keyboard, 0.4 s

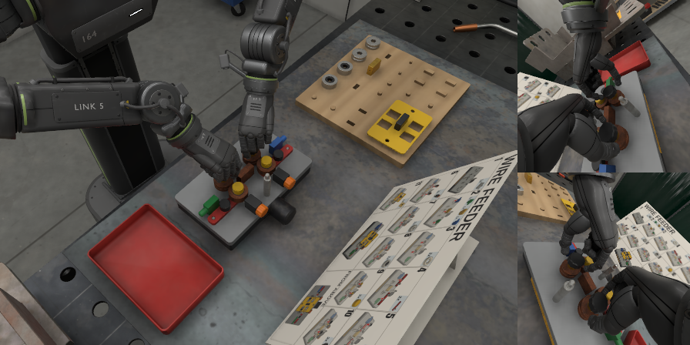R -75 677 479, -1 100 1, 96 1 -27, 23, tips 13 15 104, 13 64 105, 5 36 61, -8 33 54, -18 33 49. L -19 676 544, 1 100 1, 19 -2 98, 23, tips 13 -15 104, 13 -64 105, 5 -36 61, -8 -33 53, -18 -32 48. Base. Camera 778, 0 82 58, 100 0 0

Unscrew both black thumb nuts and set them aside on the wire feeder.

R> d1 w1 e37 x7 thumb -1 5 0 index 0 -4 0 L> d1 w1 e37 x8 thumb 0 -5 0 index 0 5 0 middle 0 0 1 ring -1 -1 2 little 0 0 3
